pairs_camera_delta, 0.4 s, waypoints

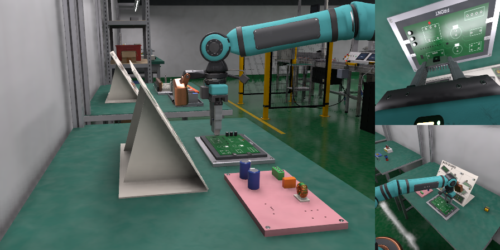R 85 -5 1099, 2 98 22, 15 21 -97, 49. Camera 321, -1 -97 -22

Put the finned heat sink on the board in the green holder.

position x=+0 y=+14 z=+10 rotation rx=+0.2 ry=-0.6 rz=+0.2 grip=-10
